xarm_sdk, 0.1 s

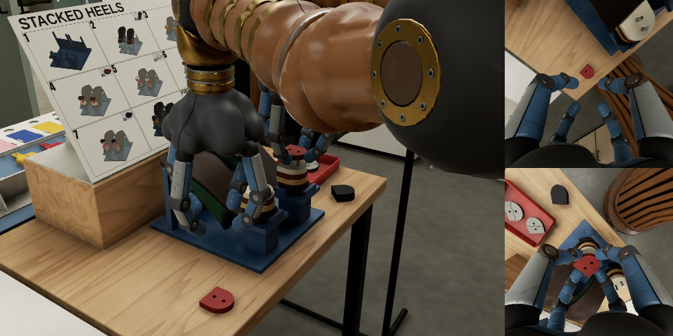R 409 -267 156, 0 0 -100, 10 100 0, 39, tips 0 -30 179, 29 0 179, 0 29 179, -30 0 179. L 408 -6 163, 0 0 -100, -8 -100 0, 58, tips 0 38 179, 39 0 179, 0 -39 179, -38 0 179. Camera 59 504 529, 45 -78 -44, -87 -49 -1
right.set_servo_cartesian([408.7, -266.7, 156.1, 179.9, 0.0, 174.4])
right.set_gripper_position(172)
right.move_thumb(0.0, -29.6, 178.7)
right.move_index(29.3, 0.1, 178.6)
right.move_middle(0.2, 29.5, 179.0)
right.move_ring(-30.4, -0.2, 178.8)
left.set_servo_cartesian([407.8, -5.6, 162.8, 179.9, -0.1, -4.9])
left.set_gripper_position(252)
left.move_thumb(0.0, 38.4, 178.6)
left.move_index(39.2, -0.4, 178.6)
left.move_middle(0.1, -39.0, 178.8)
left.move_ring(-38.4, -0.2, 178.9)

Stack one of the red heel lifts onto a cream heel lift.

right.set_servo_cartesian([409.1, -267.0, 154.9, 180.0, 0.1, 174.5])
right.set_gripper_position(107)
right.move_thumb(0.0, -20.6, 174.8)
right.move_index(17.1, 0.8, 173.5)
right.move_middle(-0.6, 15.5, 173.0)
right.move_ring(-16.1, 0.0, 172.5)
left.set_servo_cartesian([407.9, -6.0, 163.1, 180.0, -0.1, -4.9])
left.move_thumb(0.0, 38.1, 178.5)
left.move_index(39.3, -0.4, 178.5)
left.move_middle(0.1, -39.2, 178.8)
left.move_ring(-38.2, -0.2, 178.9)
